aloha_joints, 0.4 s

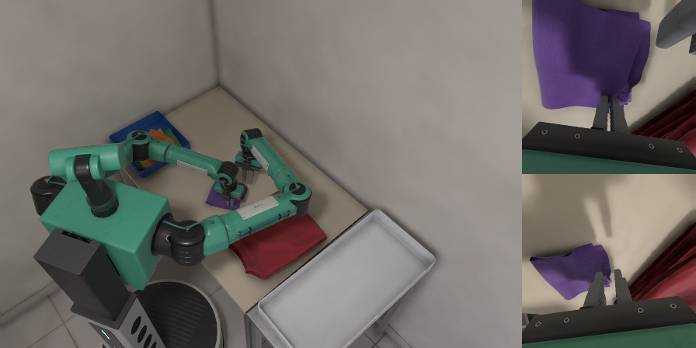R joints 79 41 -90 89 -84 96 46, 572 -242 75, -33 -1 -94, 3 -100 0, 18. L joints 74 -9 -95 79 -105 85 -88, 470 -204 23, -1 0 -100, 3 -100 0, 5. Torso joints 641. Base. Camera -449 -680 1543, 58 21 -79, 34 -94 0
[1.289, -0.164, -1.653, 1.380, -1.837, 1.487, -1.544, 0.05, 1.383, 0.724, -1.569, 1.560, -1.471, 1.679, 0.812, 0.16, 0.641, 0.000, 0.000, 0.000]

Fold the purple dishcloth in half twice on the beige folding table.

[1.288, -0.169, -1.653, 1.372, -1.836, 1.485, -1.546, 0.00, 1.383, 0.723, -1.569, 1.559, -1.470, 1.679, 0.810, 0.16, 0.641, 0.000, 0.000, 0.000]
